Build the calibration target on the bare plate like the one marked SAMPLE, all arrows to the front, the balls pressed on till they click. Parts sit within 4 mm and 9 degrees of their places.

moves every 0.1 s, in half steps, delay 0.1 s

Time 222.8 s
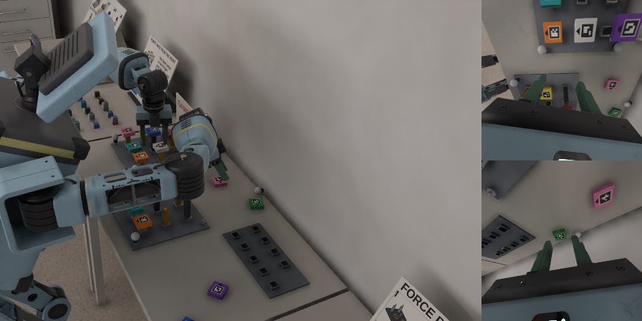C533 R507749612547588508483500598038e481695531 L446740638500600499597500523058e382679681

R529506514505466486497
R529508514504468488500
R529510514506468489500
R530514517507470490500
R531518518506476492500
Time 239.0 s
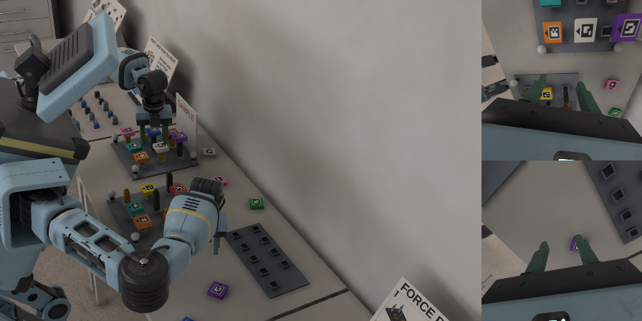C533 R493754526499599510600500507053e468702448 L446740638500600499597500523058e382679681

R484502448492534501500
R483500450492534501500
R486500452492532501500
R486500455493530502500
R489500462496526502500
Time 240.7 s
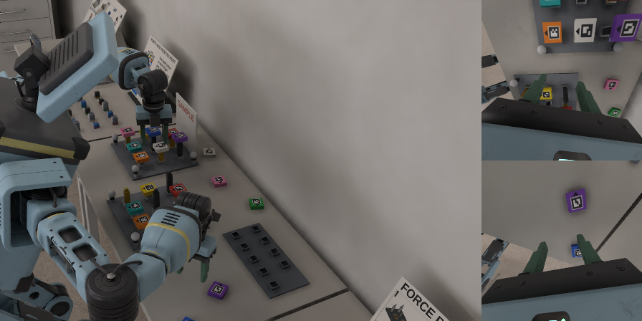C533 R488755506500600500592500461058e455700436 L447740638500600500597500523058e383679682

R508504503 B542500500
R508504503 B542500500
B532500500
B515500500
hold
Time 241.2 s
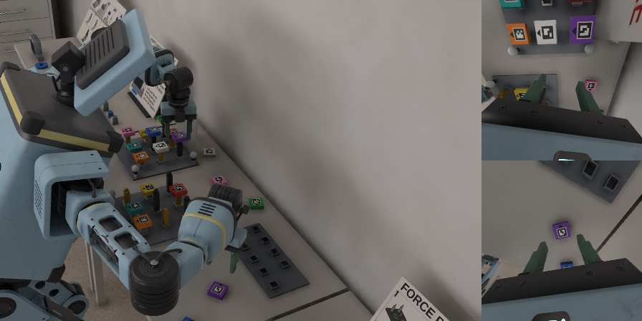C533 R507755516500600500592500461058e473700445 L465741649499600499597501523058e401679691

hold
hold
hold
hold
hold
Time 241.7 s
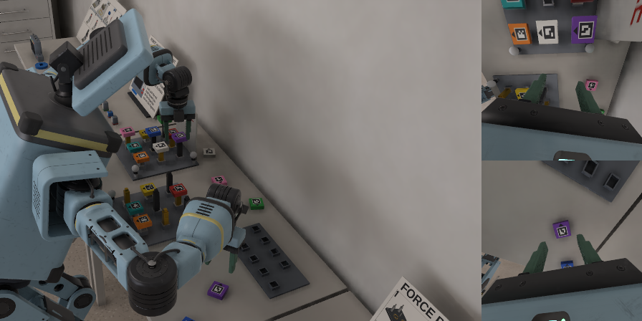C533 R505755515500600500592500461058e472700445 L464740648500600499597500523058e400679691

hold
L506502499
L514506498500498500500
L526510495
L539514492500496500500
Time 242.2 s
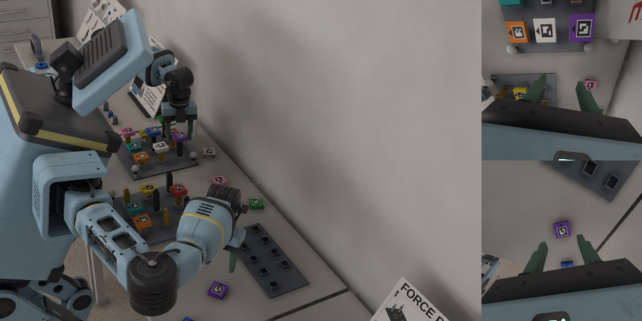C533 R505755515500600500592500461058e473700445 L466741648500600499597500524058e401679690

L551520488500494500500
L562524487500494500500
L574528485500492500500
L580530483501492498500
L583532483501492498500
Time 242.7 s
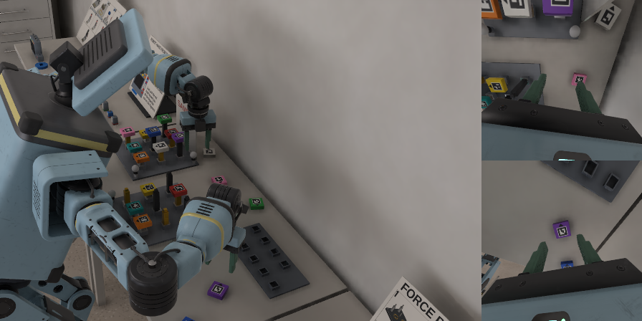C533 R505755515500600500592500461058e473700445 L483747644499600499595501530058e414683682

L580536483501492498500
L565546487501492498500
L547552490
L528550496
L511544498
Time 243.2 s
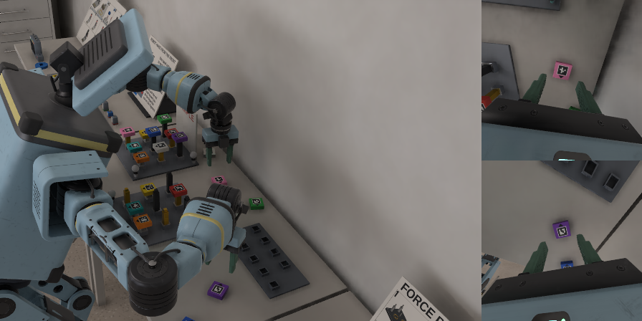C533 R505755515500600500592500461058e473700445 L500759641499600500594501535058e428692668

L504532501
L500518500
L500508500
L500502500
hold
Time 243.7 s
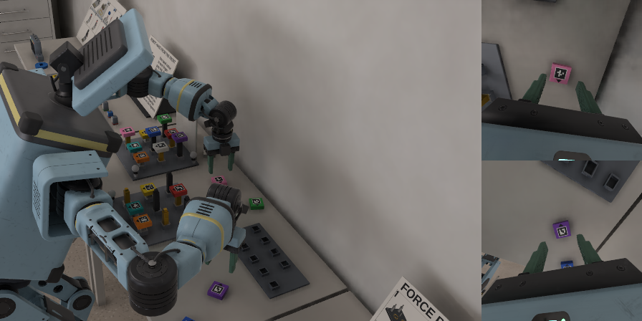C533 R505755515500600500592500461058e473700445 L501765641500600500594500535058e430696666

hold
L500504500
L498512499
L498526496
L496536495499498502500
L497540498
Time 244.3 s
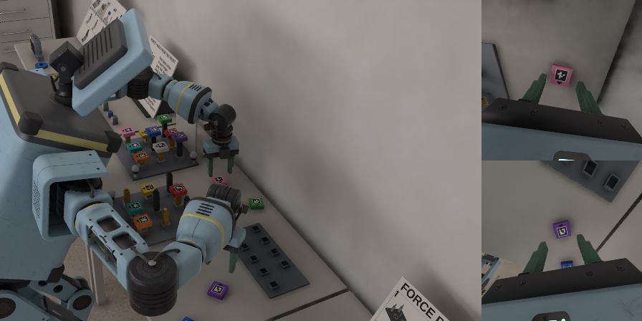C533 R505755515500600500592500461058e473700445 L501769640500600500594500535058e430697666

L498538499
L500528500
L500518500
hold
hold
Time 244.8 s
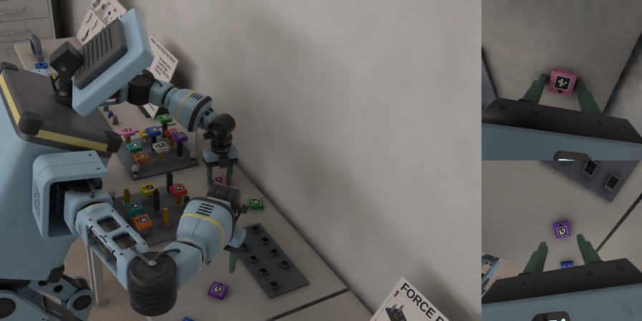C533 R505755515500600500592500461058e473700445 L500777640499600500593501536058e430702665

L500500500501500498494
hold
L499500502500500500494
hold
L500500500500500500494
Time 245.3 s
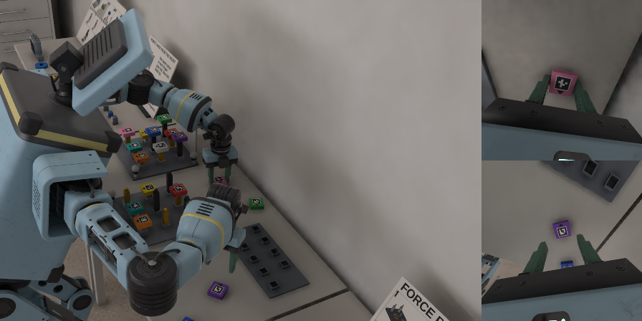C533 R505755515500600500592500461058e473700445 L500777640500600500593500536046e430702666

hold
L500500500500500500494
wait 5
L500492500
L500482500
L500466500
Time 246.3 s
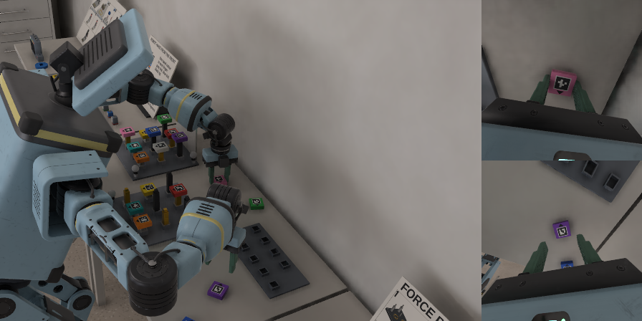C533 R505755515500600500592500461058e473700445 L500776640500600500593500536043e430702666

L497452498500502500500
L488442493500508500500
L478436489499516502500e484454518
L465436484499526502500
L452440477500534500500
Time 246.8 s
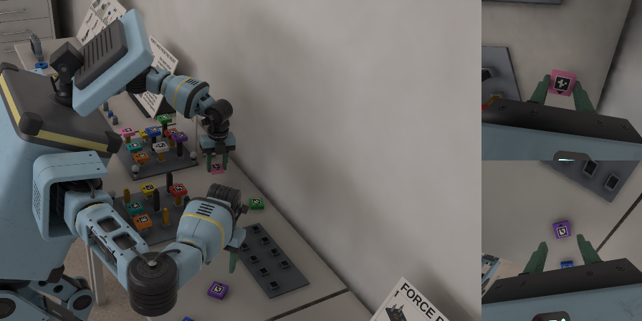C533 R505755515500600500592500461058e473700445 L497761638500600500596500528043e428693669

L449442474500538500500
L448448473499538502500
L444454471499536502500
L440460467500536500500
L435470466500538500500
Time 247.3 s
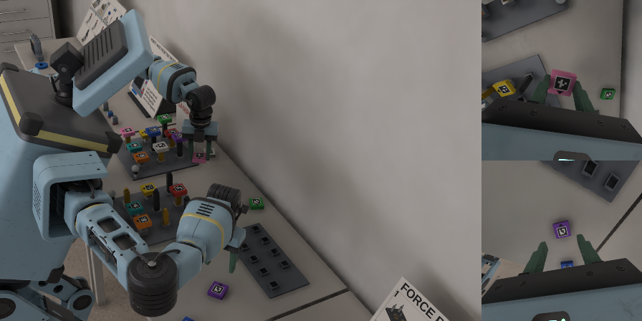C533 R505755515500600500592500461058e473700445 L482747631500600500600500493043e421684676

L432478464499538502500
L433486462499536502500
L432492461500536500500
L430496463502538501500
L430496463499538502500e492490504
